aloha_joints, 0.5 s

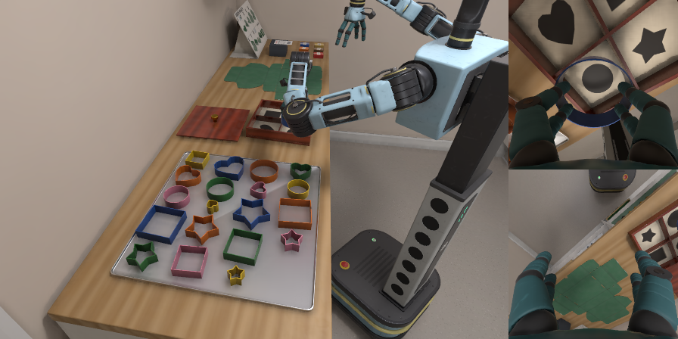R joints 96 30 -68 73 -93 115 134, 540 -180 1161, 0 0 -100, 0 100 0, 112, tips 19 -66 131, 19 66 131, -19 66 131, -19 -66 131. L joints 56 41 -55 100 -114 104 -41, 484 191 950, 0 0 -100, 0 -100 0, 65, tips 19 42 131, 19 -39 131, -19 -39 131, -19 41 131. Torso joints 730. Base. Camera -300 1040 1589, 61 -49 -63, -63 -77 0
[0.983, 0.709, -0.965, 1.745, -1.983, 1.822, -0.721, 0.58, 0.019, 0.042, 0.131, 0.019, -0.039, 0.131, -0.019, -0.039, 0.131, -0.019, 0.041, 0.131, 1.670, 0.522, -1.182, 1.279, -1.617, 2.014, 2.335, 1.00, 0.019, -0.066, 0.131, 0.019, 0.066, 0.131, -0.019, 0.066, 0.131, -0.019, -0.066, 0.131, 0.730, 0.000, 0.000, 0.000]

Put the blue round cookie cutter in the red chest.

[0.965, 0.692, -0.981, 1.742, -2.002, 1.798, -0.707, 1.00, 0.021, 0.072, 0.124, 0.019, -0.086, 0.116, -0.019, -0.085, 0.116, -0.019, 0.085, 0.116, 1.670, 0.523, -1.182, 1.280, -1.616, 2.014, 2.335, 1.00, 0.019, -0.066, 0.131, 0.019, 0.066, 0.131, -0.019, 0.066, 0.131, -0.019, -0.066, 0.131, 0.730, 0.000, 0.000, -0.001]
